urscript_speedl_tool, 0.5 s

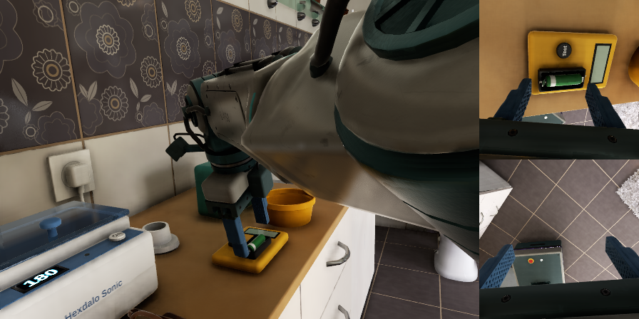R 630 22 895, 0 100 0, 96 0 28, 110. L 5 213 484, 15 95 26, 47 -30 83, 65. Camera 267, -1 20 98, 100 6 0

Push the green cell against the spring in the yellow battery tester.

speedl(in_tool([0.000, 0.000, 0.000, 0.00, 0.00, 0.00]), a=5) # right
rq_move(0) # right
speedl(in_tool([0.001, 0.010, -0.028, 0.30, 0.00, 0.00]), a=5) # left
rq_move(104) # left
